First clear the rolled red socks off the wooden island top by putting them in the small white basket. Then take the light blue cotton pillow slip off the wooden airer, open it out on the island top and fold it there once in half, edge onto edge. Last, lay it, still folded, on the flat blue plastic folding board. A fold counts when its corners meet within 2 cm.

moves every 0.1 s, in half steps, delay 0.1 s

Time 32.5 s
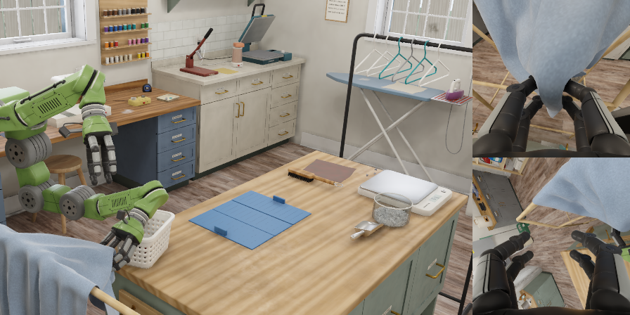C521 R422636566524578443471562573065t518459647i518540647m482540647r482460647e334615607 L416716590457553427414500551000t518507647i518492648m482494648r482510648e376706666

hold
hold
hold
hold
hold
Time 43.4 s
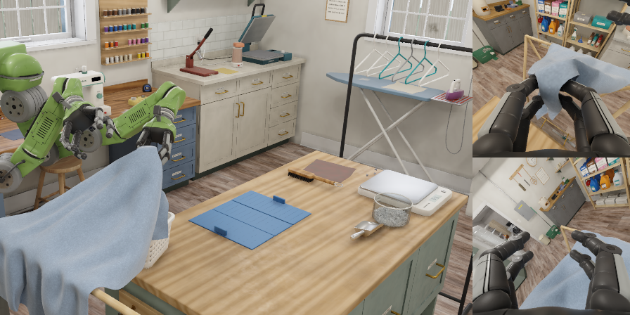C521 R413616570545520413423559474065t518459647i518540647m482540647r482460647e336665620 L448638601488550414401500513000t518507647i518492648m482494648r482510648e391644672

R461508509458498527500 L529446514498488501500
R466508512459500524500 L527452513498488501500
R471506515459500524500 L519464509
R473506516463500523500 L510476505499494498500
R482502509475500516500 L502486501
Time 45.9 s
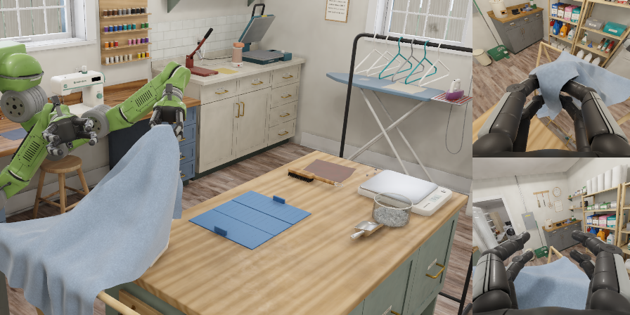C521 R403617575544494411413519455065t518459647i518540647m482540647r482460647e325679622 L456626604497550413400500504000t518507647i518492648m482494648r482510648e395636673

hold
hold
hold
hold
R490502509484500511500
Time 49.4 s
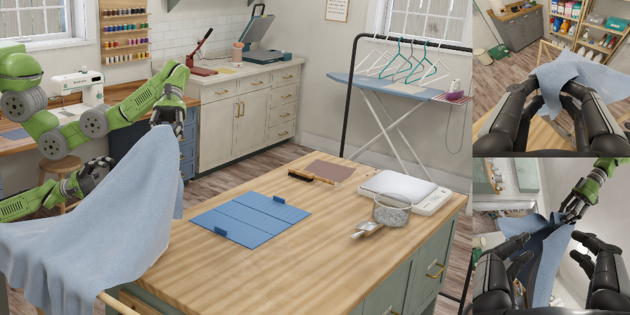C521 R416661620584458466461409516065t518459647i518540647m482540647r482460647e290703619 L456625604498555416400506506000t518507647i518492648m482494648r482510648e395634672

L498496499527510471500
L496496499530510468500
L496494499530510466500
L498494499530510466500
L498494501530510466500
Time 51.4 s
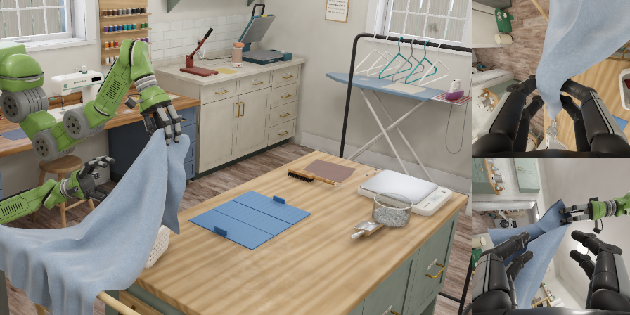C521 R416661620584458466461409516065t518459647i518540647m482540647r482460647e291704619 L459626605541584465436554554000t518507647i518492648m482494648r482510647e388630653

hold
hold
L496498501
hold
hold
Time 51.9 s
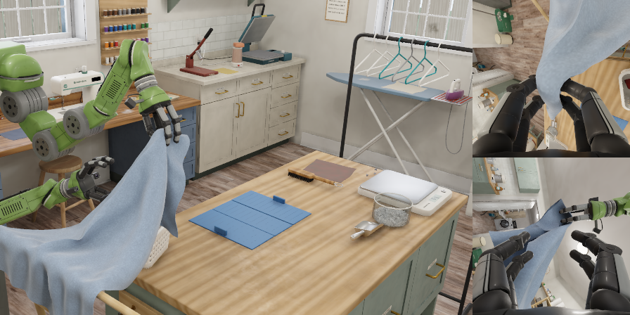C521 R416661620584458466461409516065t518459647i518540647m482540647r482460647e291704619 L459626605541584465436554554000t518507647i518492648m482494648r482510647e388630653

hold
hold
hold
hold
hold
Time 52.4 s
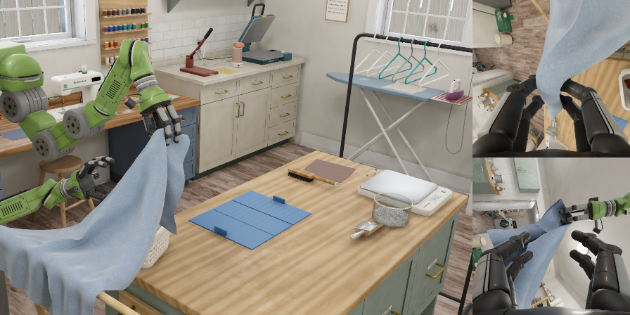C521 R416661620584458466461409515065t518459647i518540647m482540647r482460647e291704619 L459626605541584465436554554000t518507647i518492648m482494648r482510647e388630653

hold
hold
hold
hold
hold
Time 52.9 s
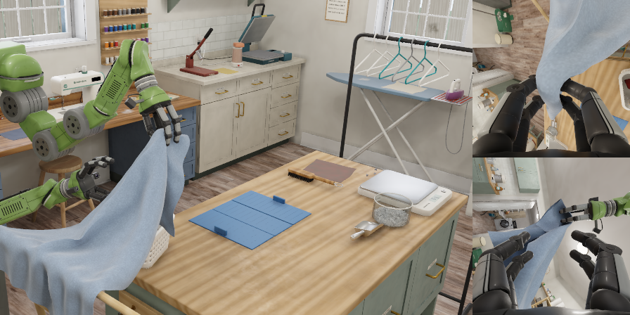C521 R416661620584458466461409516065t518459647i518540647m482540647r482460647e291704619 L459626605541584465436554554000t518507647i518492648m482494648r482510647e388630653

hold
hold
hold
hold
hold
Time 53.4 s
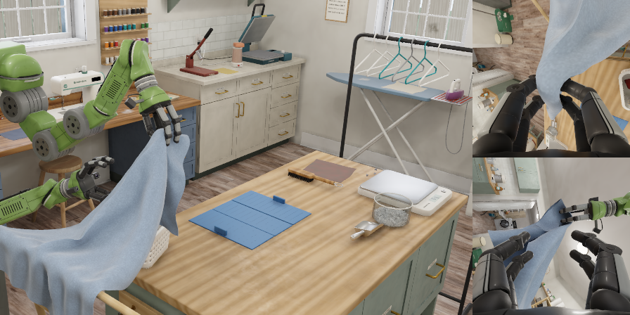C521 R416661620584458466461409516065t518459647i518540647m482540647r482460647e291704619 L459626605541584465436554554000t518507647i518492648m482494648r482510647e388630653

hold
hold
hold
hold
hold
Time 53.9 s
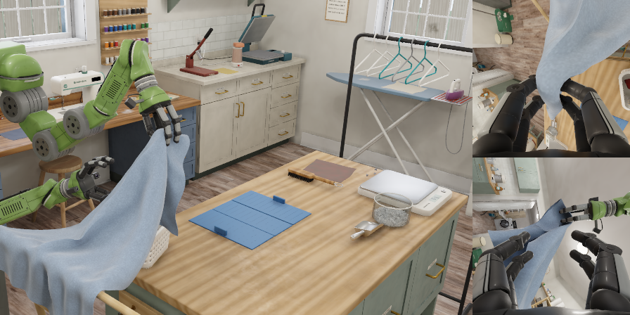C521 R416661620584458466461409516065t518459647i518540647m482540647r482460647e291704619 L459626605541584465436554554000t518507647i518492648m482494648r482510647e388630653

hold
hold
hold
hold
hold
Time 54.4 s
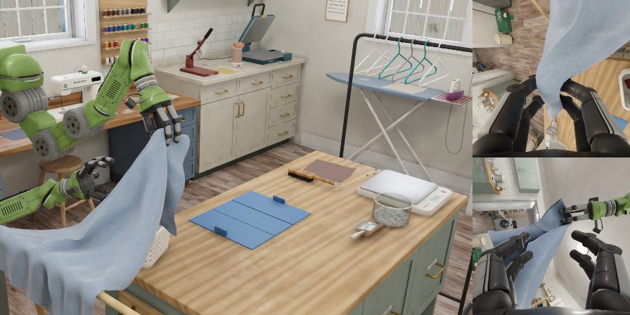C521 R416661620584458466461409515065t518459647i518540647m482540647r482460647e291704619 L459626605541584465436554554000t518507647i518492648m482494648r482510647e388630653

hold
R503496497500502500500t500498500i500503500m500503500r500497500
R515492495499506498500
R531486491499510498500
R546482486499514498500
R559478482499518498500
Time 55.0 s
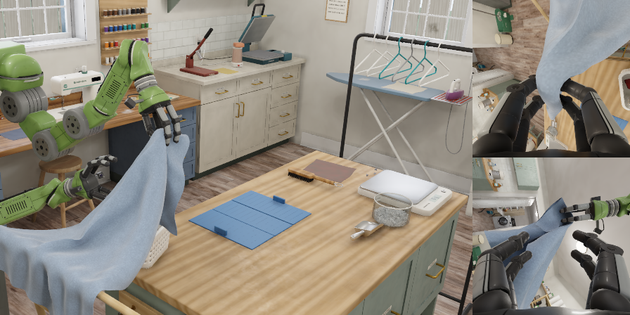C521 R420659618582457462461410518069t518457647i518542647m482542647r482458647e298701621 L458625605541584465436554554000t518507647i518492648m482494648r482510647e388630653

R569476480497522497500
R573472479497522497500
R569474480499520498500
R561474482499518498500
R551478483499516498500
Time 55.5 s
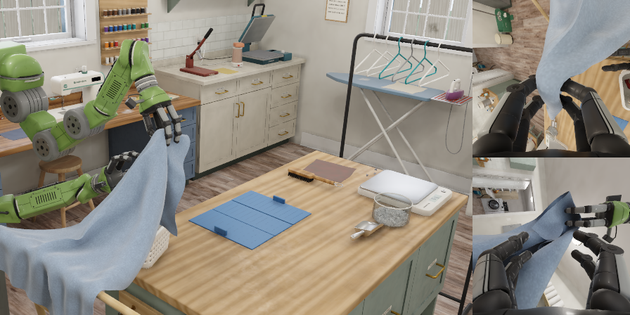C521 R439653612572454448462411527069t518457647i518543647m482543647r482457647e321688626 L459626605541584465436554554000t518507647i518492648m482494648r482510647e388630653

R534484488500512500500
R519488492500508500500
R505494496
hold
R496500499
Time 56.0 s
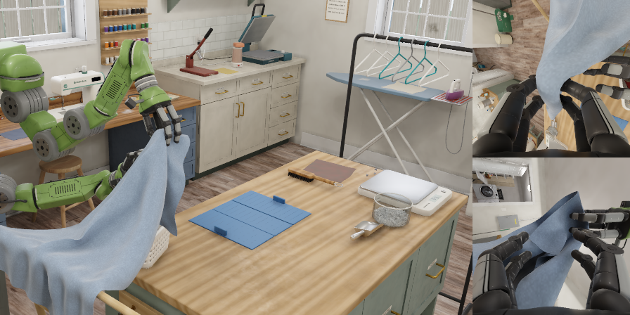C521 R446650610567453443464412530069t518457647i518543647m482543647r482457647e328682627 L459626605541584465436554554000t518507647i518492648m482494648r482510647e388630653

hold
R498498499
R504498493
R511496482
R521494473
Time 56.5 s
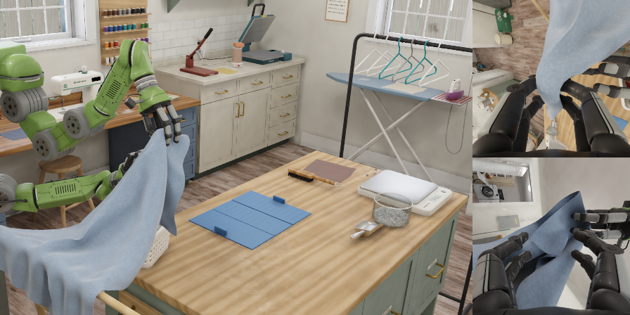C521 R448650608567453443464412530069t518457647i518543647m482543647r482457647e330680627 L459626605541584465436554554000t518507647i518492648m482494648r482510647e388630653

R526492467
R528492467
R527492471
R520492477
R514492483
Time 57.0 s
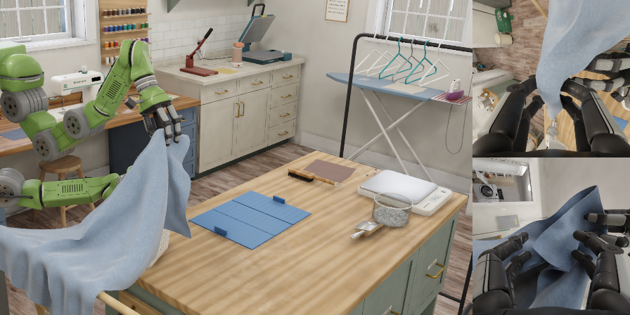C521 R455649601567453443464412531069t518457647i518543647m482543647r482457647e336673624 L459626605541584465436554554000t518507647i518492648m482494648r482510647e388630653

hold
hold
hold
R496496499
hold
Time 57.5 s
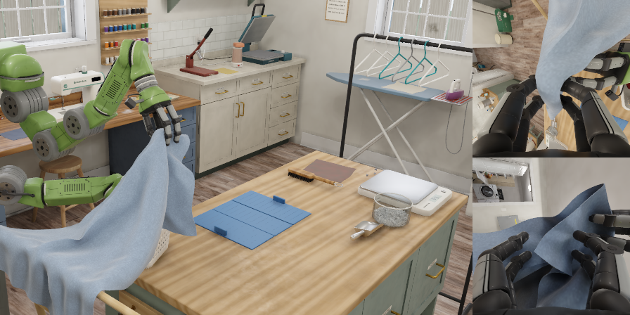C521 R456648600567453443464412530069t518457647i518543647m482543647r482457647e337672623 L459626605541584465436554554000t518507647i518492648m482494648r482510647e388630653

hold
Rt500501500i500499500m500499500r500501500
Rt500505500i500495500m500495500r500505500
hold
Rt500505500i500495500m500495500r500505500
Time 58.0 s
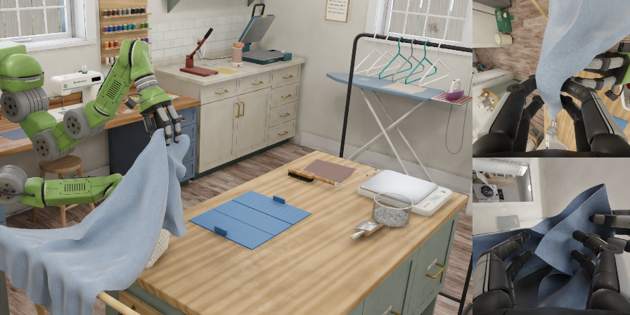C521 R456648600567453443464412530062t518461647i518539647m482540647r482460647e338672623 L459626605541584465436554554000t518507647i518492648m482494648r482510647e388630653

Rt500505500i500495500m500495500r500505500
Rt500505500i500495500m500495500r500505500
Rt500505500i500495500m500495500r500505500
Rt500505500i500495500m500495500r500505500
Rt500505500i500495500m500495500r500505500
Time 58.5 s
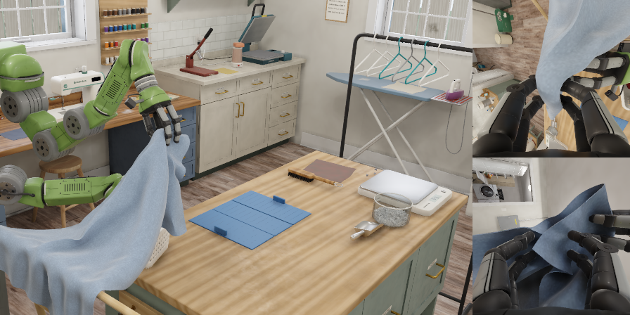C521 R456648600567453443464412530049t518468647i518533647m482533647r482467647e338672623 L459626605541584465436554554000t518507647i518492648m482494648r482510647e388630653

Rt500506500i500495500m500495500r500505500
Rt500506500i500495500m500494500r500505500
Rt500506500i500494500m500494500r500506500
Rt500506500i500494500m500494500r500506500
Rt500506500i500494500m500494500r500506500
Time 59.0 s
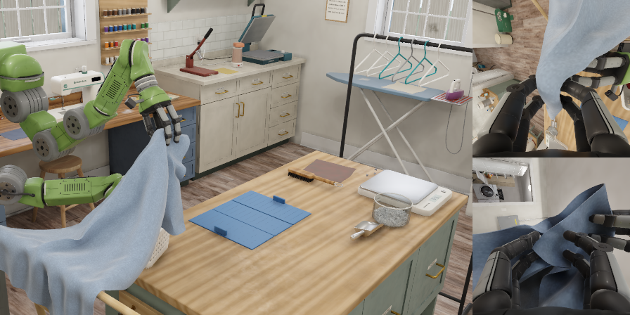C521 R456648600567453443464412530032t518477647i518525647m482526647r482475647e338672623 L459626605541584465436554554000t518507647i518492648m482494648r482510647e388630653

Rt500506500i500494500m500494500r500506500
Rt500506500i500494500m500494500r500506500
Rt500506500i500494500m500494500r500506500
Rt500506500i500494500m500494500r500506500
Rt500506500i500494500m500494500r500506500
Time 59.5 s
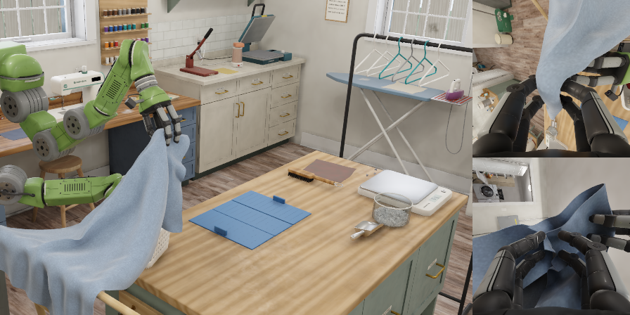C521 R456648600567453443464412530015t518486647i518517647m482517647r482483647e338672623 L459626605541584465436554554000t518507647i518492648m482494648r482510647e388630653

Rt500506500i500494500m500494500r500506500
Rt500506500i500494500m500494500r500506500
Rt500506500i500494500m500494500r500506500
Rt500506500i500494500m500494500r500506500
Rt500506500i500494500m500494500r500506500
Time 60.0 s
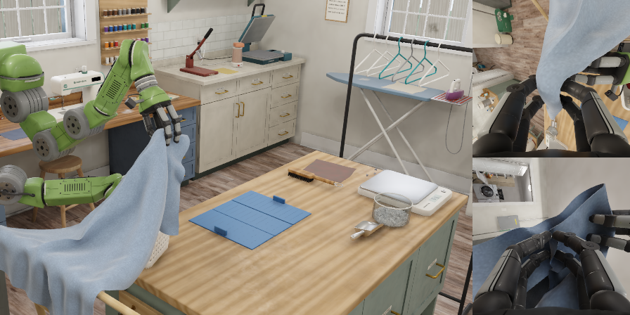C521 R456648600567453443464412530000t518495647i518509647m482509647r482491647e338672623 L459626605541584465436554554000t518507647i518492648m482494648r482510647e388630653

Ri500493499m500493499r500506499
Ri500492499m500493499r500507499
Rt500505497i500493497m500494497r500506497
Rt500519490i500474486m500475486r500526486
Rt500530480i500459470m500460471r500541471
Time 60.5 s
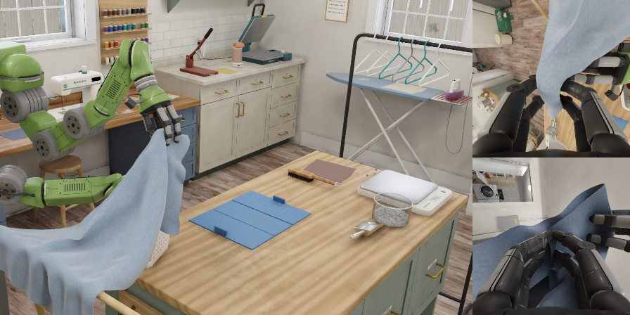C521 R456648600567453443464412530000t518497648i518507648m482506647r482493648e338672623 L459626605541584465436554554000t518507647i518492648m482494648r482510647e388630653

Rt500535474i500453460m500454461r500546461
Rm500455462r500545462
Rm500456463
hold
hold
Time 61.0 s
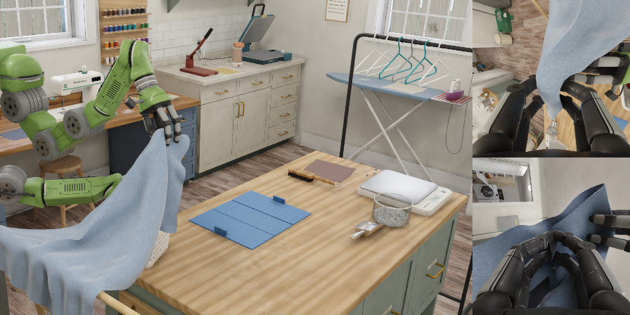C521 R456648600567453443464412530000t518499647i518507648m482505647r482495647e338672623 L459626605541584465436554554000t518507647i518492648m482494648r482510647e388630653

hold
hold
hold
hold
hold
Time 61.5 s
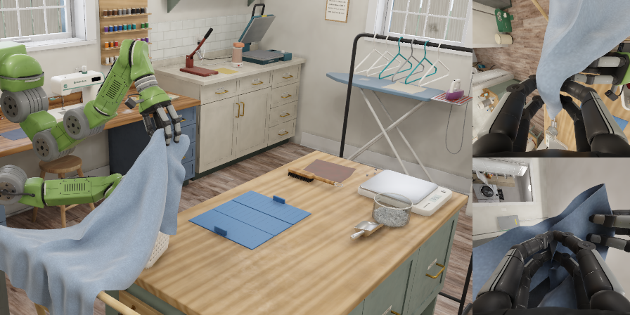C521 R456648600567453443464412530000t518499647i518507648m482505647r482495647e338672623 L459626605541584465436554554000t518507647i518492648m482494648r482510647e388630653

hold
hold
hold
hold
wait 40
R494494500504498499500 L496496499497500503500
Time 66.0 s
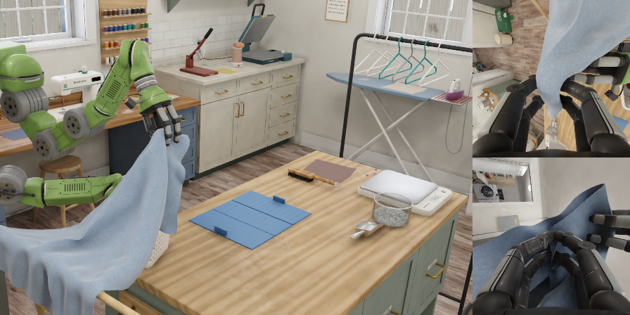C521 R456648600567453443464412530000t518499647i518507648m482505647r482495647e338672623 L459626605541584465436554554000t518507647i518492648m482494648r482510647e388630653

R489490499508496498500 L498494499492500509500
R485482498511494495500 L500490500485500519500
R482476497516492491500 L502488499479498527500
R480468497522490489500 L504486499475498535500
R478466496524488489500 L504486499471496538500
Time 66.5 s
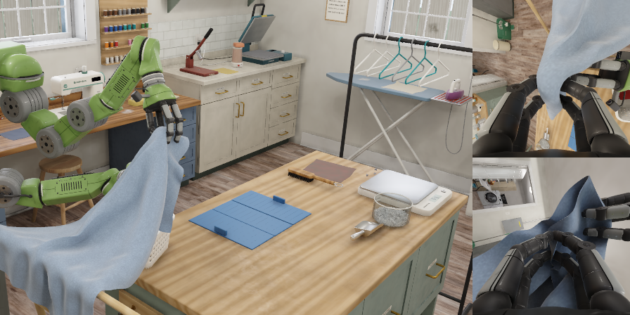C521 R454644599568456441458411517000t518499647i518507648m482505647r482495647e334675623 L459624604526585454426548547000t518507647i518492648m482494648r482510647e391622658

R476466495526488488500 L504484499470496540500
R476466495525488486500e491504498 L503484497468496541500e537474527
R478466496525490486500e492504500 L503484497470498538500e542490523
R477466494525490486500e494504500 L503486497471498536500e542500521
R479464494530488487500e494504500 L503484495474498533500e534500517
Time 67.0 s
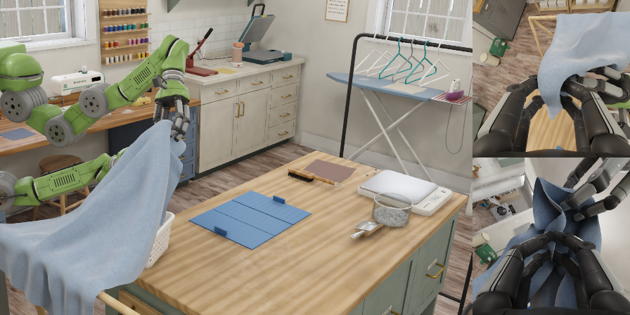C521 R449636598570462439448415492000t518499646i518507648m482505647r482495647e331678623 L461620603499575434411529534000t518507647i518492648m482494648r482510647e400616665

R479462494531484485500e500500500 L500480494477498528500e529498512
R477458494537482483500 L496478493483498522500
R477458494539482482500 L493476492488498516500
R479454494542482479500 L491474490489498514500
R479454494542482479500e503490497 L493474490489498512500e513492500
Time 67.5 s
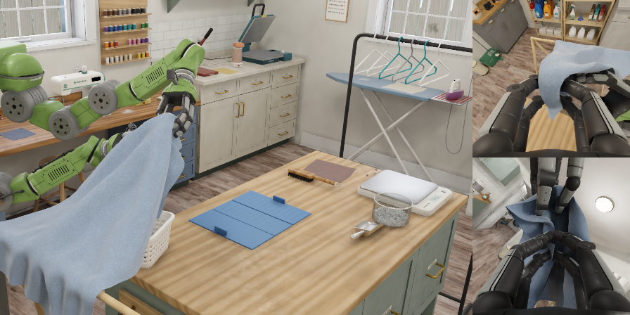C521 R445626597574471440439432458000t518499646i518507648m482505647r482495647e329677623 L461615600486563424406515530000t518507647i518492648m482494648r482510647e404612666

R481456493540482480500e505490494 L495476491491498511500e515496500
R484458494541480482500e505488494 L495476491491498511500e513494500
R483458492541480482500e503492495 L493476490491498511500e510492499
R479456494542480479500e505494496 L493476490489498512500e510492499
R479456494542482479500e505496496 L493476490489500514500e510492499
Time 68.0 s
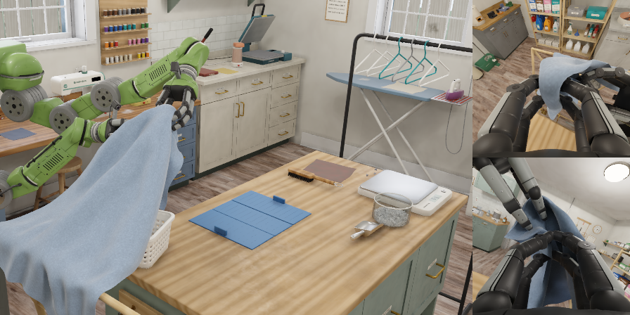C521 R442616595580478444440464428000t518499647i518507648m482505647r482495647e330676621 L460609597481555419404508527000t518507647i518492648m482494648r482510647e406611666

R481454493542482481500e509490495 L491474490491500513500e510490499
R483460492537482483500 L491476492493498510500e506490500
R484464494531484485500 L493480492492498509500
R486474496524488489500 L494486493493498506500
R489482497515494494500 L493490498495500506500
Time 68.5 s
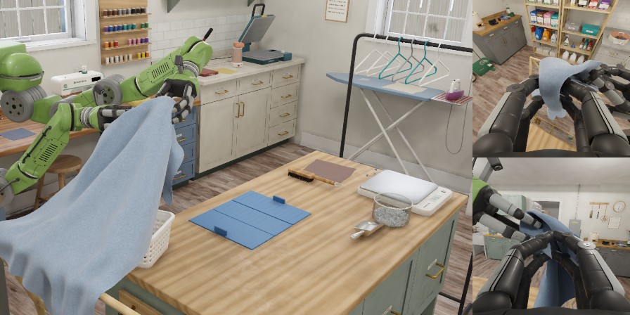C521 R439606594585482450449496414000t518499646i518507648m482505647r482495647e332673620 L460603595477548415404501526000t518507647i518492648m482494648r482510647e407609666

R493492498507498496500 L494494500
hold
hold
hold
hold
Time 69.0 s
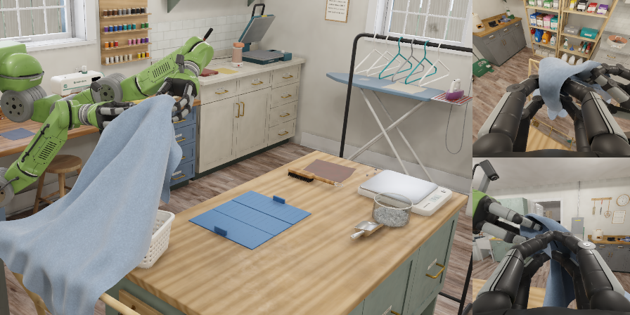C521 R438606594585482450449500414000t518499647i518507648m482505647r482495647e332673619 L460603595476547415404500527000t518507647i518492648m482494648r482510647e407608666

hold
L492498500
hold
L492498500
hold
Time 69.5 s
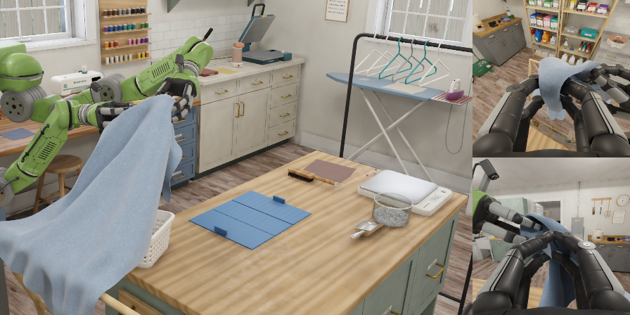C521 R438606594585482450449500414000t518499646i518507648m482505647r482495647e332673619 L460603595476547415404500527000t518507647i518492648m482494648r482510647e407608666

hold
hold
Lt500467476i500546462m500547461r500453463
Lt500481487i500531479m500531478r500468479
Lt500509498i500497496m500496496r500501496
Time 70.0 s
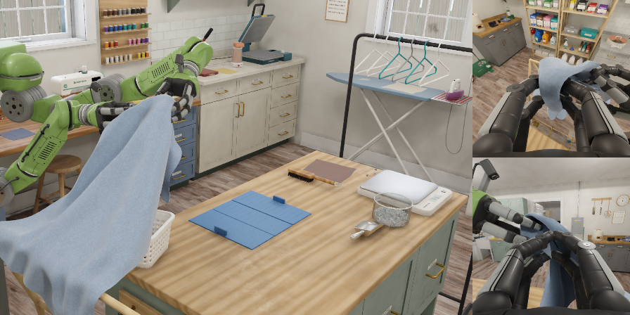C521 R438606594585482450449500414000t518499646i518507648m482505647r482495647e332673619 L459603595476547415404500527000t518507647i518493648m482494648r482510647e407608666

Lt500526500i500474499m500472499r500524499
Lt500529500i500469499m500468499r500528499
Lt500524500i500472501r500527501
L494500500t500508500i500488500m500488500r500512500
Lr500503500
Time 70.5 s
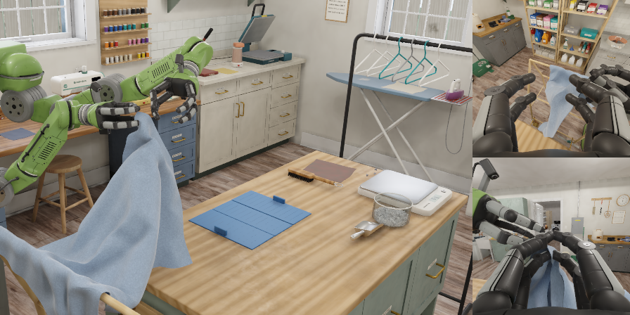C521 R438606594585483450449500414000t518499646i518507648m482505647r482495647e332673619 L460603595476547415404500527058t518538646i518464646m482464646r482537646e407608666

Rr500544463 Lm500501500
Lt500499500i500501500m500501500r500499500
hold
hold
hold
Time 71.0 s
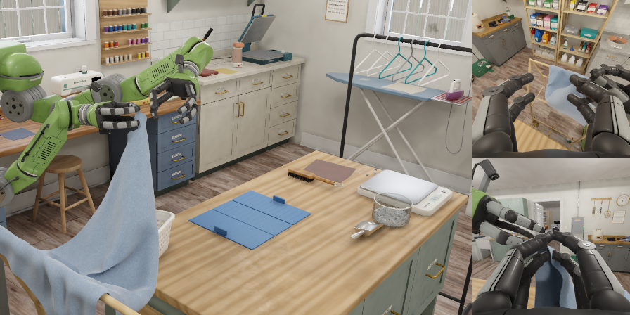C521 R438606594585483450449500414000t518499646i518507648m482505647r482495647e332673619 L459603595476547415404500527056t518536647i518464646m482464646r482536646e407609666

hold
hold
hold
hold
hold
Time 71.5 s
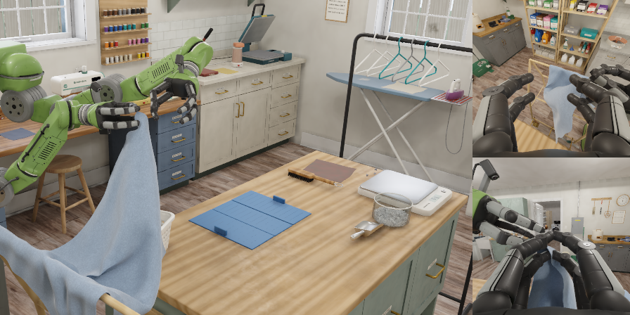C521 R438606594585483450449500414000t518499646i518507648m482505647r482495647e332673619 L459603595476547415404500527056t518536647i518464646m482464646r482536646e407609666

hold
hold
hold
hold
hold
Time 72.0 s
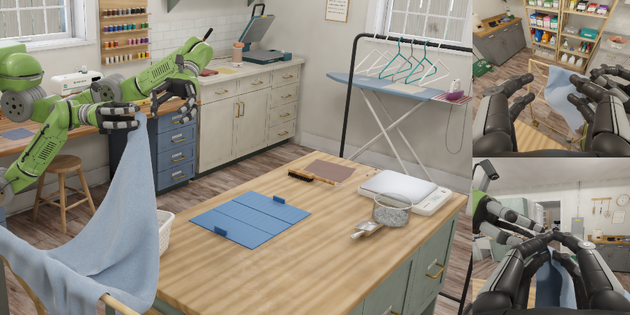C521 R438606594585483450449500414000t518499646i518507648m482505647r482495647e332673619 L459603595476547415404500527056t518536647i518464646m482464646r482536646e407609666

hold
hold
hold
hold
hold
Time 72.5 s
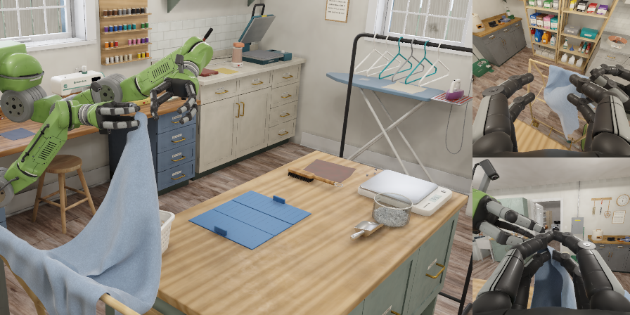C521 R438606594585483450449500414000t518499646i518507648m482505647r482495647e332673619 L459603595476547415404500527056t518536647i518464646m482464646r482536646e407609666

hold
hold
hold
hold
hold
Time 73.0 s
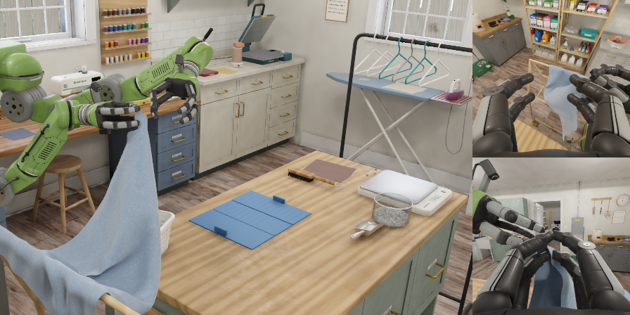C521 R438606594585483450449500414000t518499646i518507648m482505647r482495647e332673619 L459603595476547415404500527056t518536647i518464646m482464646r482536646e407609666

hold
hold
hold
hold
hold
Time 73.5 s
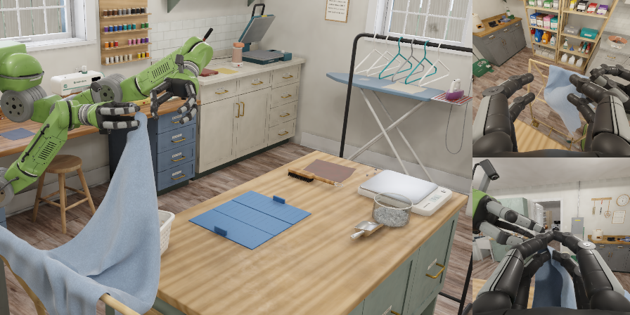C521 R438606594585483450449500414000t518499646i518507648m482505647r482495647e332673619 L459603595476547415404500527056t518536647i518464646m482464646r482536646e407609666

hold
hold
hold
hold
hold
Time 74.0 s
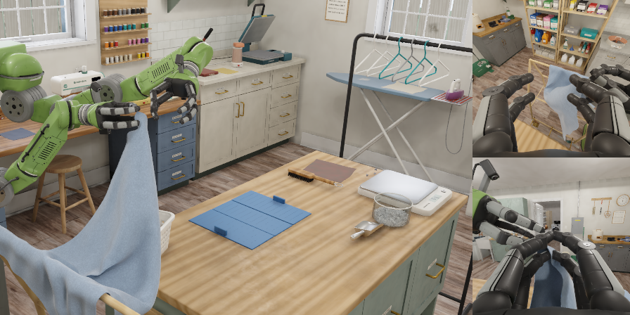C521 R438606594585483450449500414000t518499646i518507648m482505647r482495647e332673619 L459603595476547415404500527056t518536647i518464646m482464646r482536646e407609666

hold
hold
hold
hold
hold
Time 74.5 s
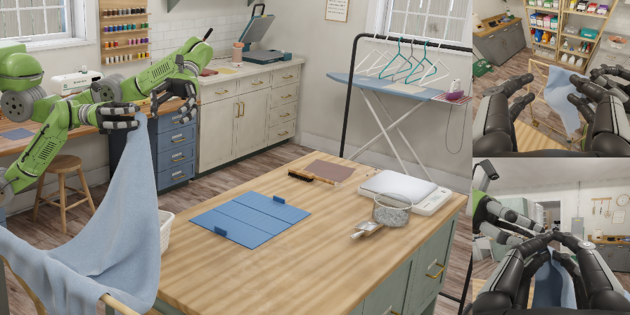C521 R438606594585483450449500414000t518499646i518507648m482505647r482495647e332673619 L459603595476547415404500527056t518536647i518464646m482464646r482536646e407609666

hold
hold
hold
hold
hold
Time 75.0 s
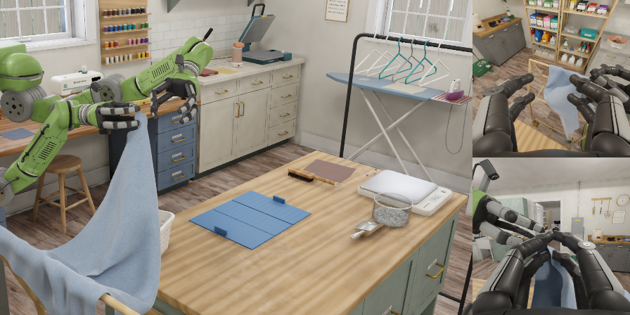C521 R438606594585483450449500414000t518499646i518507648m482505647r482495647e332673619 L459603595476547415404500527056t518536647i518464646m482464646r482536646e407609666

hold
hold
hold
L494498502t500501500i500499500m500499500r500500501
R494496500 L497498509t500502500i500498500m500498500r500502500
R491494498 L500498521
